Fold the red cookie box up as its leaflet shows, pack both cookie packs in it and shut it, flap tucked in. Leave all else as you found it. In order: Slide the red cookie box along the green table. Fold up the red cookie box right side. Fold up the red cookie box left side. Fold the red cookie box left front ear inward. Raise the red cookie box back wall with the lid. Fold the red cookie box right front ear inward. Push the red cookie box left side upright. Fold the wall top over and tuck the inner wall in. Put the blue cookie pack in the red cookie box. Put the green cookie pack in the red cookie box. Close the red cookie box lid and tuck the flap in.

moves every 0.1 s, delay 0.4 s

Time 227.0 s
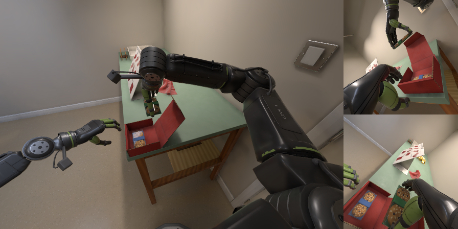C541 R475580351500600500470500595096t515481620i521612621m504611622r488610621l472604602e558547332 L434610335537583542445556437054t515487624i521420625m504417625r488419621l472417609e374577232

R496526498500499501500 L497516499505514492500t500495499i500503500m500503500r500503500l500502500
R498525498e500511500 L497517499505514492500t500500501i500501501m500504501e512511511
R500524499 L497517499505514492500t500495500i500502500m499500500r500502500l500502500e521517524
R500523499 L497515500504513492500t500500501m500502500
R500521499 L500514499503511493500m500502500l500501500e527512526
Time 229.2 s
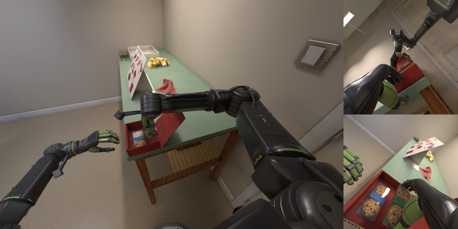C541 R470610349499600500467500594096t515481620i521611621m505611622r488610621l472604602e556562333 L431625334577558527446582482041t515481625i521425625m504425625r488425622l472423609e396603249

R500515499
R500514498
R500514499
R500513499
R500511499
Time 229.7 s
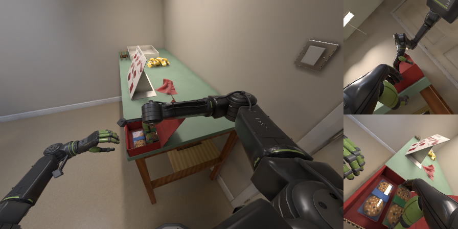C541 R470619349500600500467500594096t515481620i521611621m505611622r488610621l472604602e556566332 L431625334577558527446582482041t515481625i521425625m504425625r488425622l472423609e396603249

R501507499
R501504499
R501501499
hold
hold
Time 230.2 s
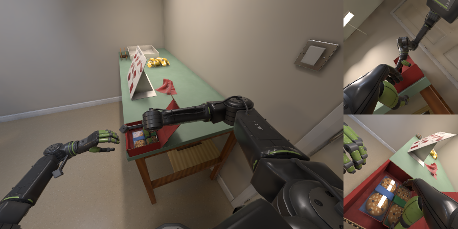C541 R470626349500600500467500594096t515481620i521611621m505611622r488610621l472604602e556571332 L431625334577558527446582482041t515481625i521425625m504425625r488425622l472423609e396603249

R501500499
R501501499t498508502i500488504m499498501r501493502
Rt499502501i500496502m500499500r500498501
Rt500499499i500501499m500501499r500501499l500501499
Rt500498498i500502498m500503498r500502499l500503498
R500500500i500501499
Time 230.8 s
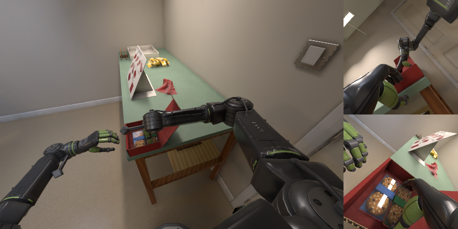C541 R470627349499600500467500594096t515481620i521611621m505611622r488610621l472604602e556572332 L431625334577557527446582482041t515481625i521425625m504425625r488425622l472423609e396603249

Rm500501499
Rm500499501
hold
R501499499
hold
R501498499
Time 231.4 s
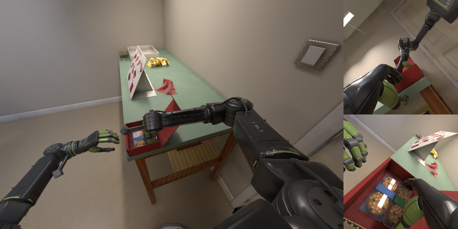C541 R470628349499600500467500594096t516479618i521614620m505613620r488612620l472607600e556572332 L431625334577557527446582482041t515481625i521425625m504425625r488425622l472423609e396603249

R501493499e498493501
R500486499
R500479499i500501499r500503498l500503498
R501475499m500501499r500504497l500504497
R500471500l500504497
R501472500m500502499r500501499
R501471500i500499500l500502499
